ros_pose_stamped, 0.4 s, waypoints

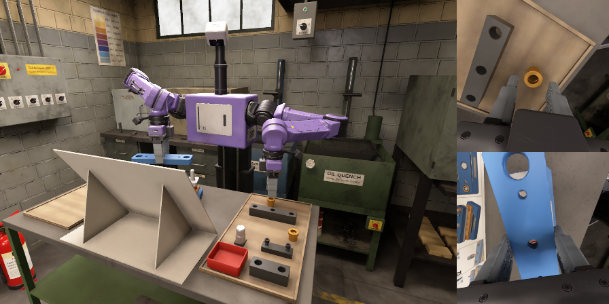R 495 -6 174, 0 -1 -100, -92 -40 1, 56. L 377 373 68, 0 0 -100, -93 -37 0, 42. Base. Camera 1122 577 453, -85 -43 -30, -45 89 -1
right_pose: {position: {x: 0.4954, y: -0.0057, z: 0.1743}, orientation: {x: 0.836, y: -0.549, z: 0.000, w: 0.004}}
right_gripper: {position: 0.0559}
left_pose: {position: {x: 0.3767, y: 0.3725, z: 0.0684}, orientation: {x: -0.829, y: 0.559, z: 0.001, w: 0.002}}
left_gripper: {position: 0.0417}
base: {forward: 0.0000, left: 0.0000, turn_left: 0.000}

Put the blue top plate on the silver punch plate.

right_pose: {position: {x: 0.4914, y: 0.0153, z: 0.1595}, orientation: {x: 0.831, y: -0.556, z: 0.000, w: 0.004}}
right_gripper: {position: 0.0459}
left_pose: {position: {x: 0.3764, y: 0.3728, z: 0.0684}, orientation: {x: -0.829, y: 0.559, z: 0.000, w: 0.002}}
